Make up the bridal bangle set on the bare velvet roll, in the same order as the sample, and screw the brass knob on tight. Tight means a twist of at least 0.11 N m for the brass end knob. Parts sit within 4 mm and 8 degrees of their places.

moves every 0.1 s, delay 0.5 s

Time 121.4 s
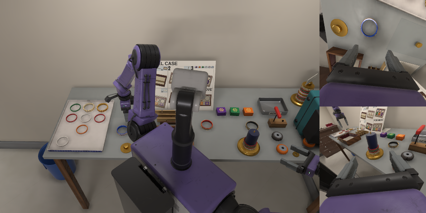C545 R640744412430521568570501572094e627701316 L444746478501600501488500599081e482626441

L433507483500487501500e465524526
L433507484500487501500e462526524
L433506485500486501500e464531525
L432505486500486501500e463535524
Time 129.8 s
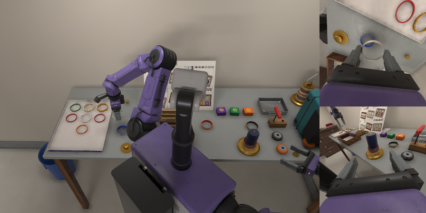C545 R640744412430521568570501571094e627701316 L441743479499600501487499599066e501637450

L565493515500514499500e523503471
L566495510500514499500e512496471
L566495501500514499500e499487468
L566495491500514499500e489481466
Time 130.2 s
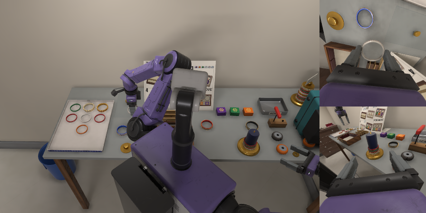C545 R640744412430521568570501571094e627701316 L460741485499600501500499600066e511637442

L565493484500513499500e484479465
L564493479500513499500e481480467
L562492477500513499500e479481472
L561492477500514499500e478483479
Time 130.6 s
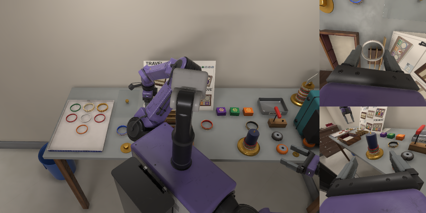C545 R640744413430521568570501572094e627701316 L482739489499600501516499599066e519638432

L561493477500514499500e478486486
L562494476499514499500e479488494
L562495475499514499500e481491499
L563493474500513499500e483492504
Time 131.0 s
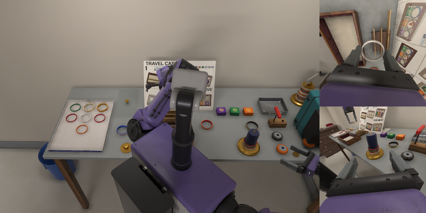C545 R640744412430520568570501572094e627701316 L506737483499600501533500594066e514630418

L563493473500513498500e488495507
L564493473500513498500e494498510
L564494474499514498500e502502512
L563495475499514499500e506505515
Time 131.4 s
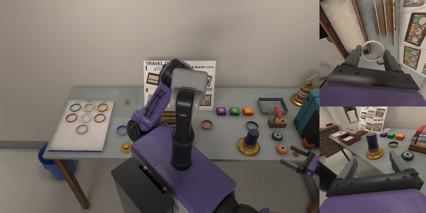C545 R640744412430521568570501572094e627701316 L526735475499600501548500588066e508626414

L563495476500513499500e512508514
L563495477500513499500e515510516
L563494478500513499500e519513514
L563492476500513499500e520515516
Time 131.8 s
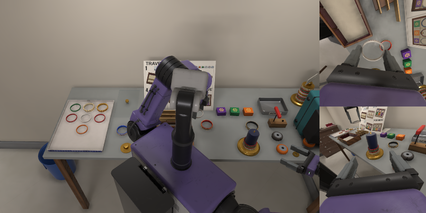C545 R640744412430521568570501572094e627701316 L547733466499600501561500579066e506625416

L563492475500513499500e523518513
L563493473500513499500e525520515
L562495473499514499500e529525512
L562496473499514499500e531530513
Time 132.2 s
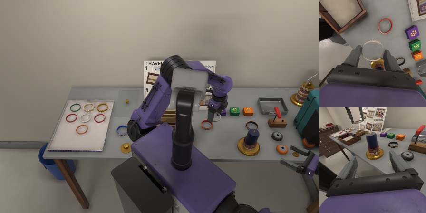C545 R640744412430521568570501571094e627701316 L568732458499600501573500568066e511629421

L559500474500513499500e532534512
L553507476500511499500e530537513
L540517482500508499500e525535513
L524525489500505499500e518528511
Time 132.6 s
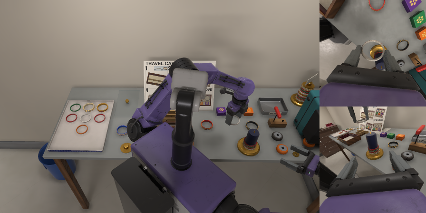C545 R640744412430521568570501571094e627701316 L587730451499600501582500558066e517633424

L511526495
L503522499
L500514500
hold
